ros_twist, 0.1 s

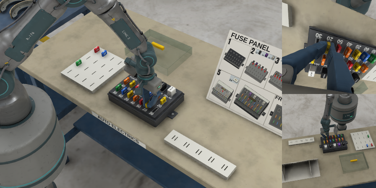R 383 -359 70, 0 4 -100, 18 98 4, 8. Base. Camera -552 -984 1221, 59 41 -70, 50 -86 -8

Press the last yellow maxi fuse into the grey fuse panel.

twist: {linear: {x: 0.001, y: -0.001, z: -0.028}, angular: {x: 0.04, y: -0.01, z: -0.01}}
gripper: {position: 0.000}
cmd_vel: {linear: {x: 0.000, y: 0.000}, angular: {z: 0.00}}
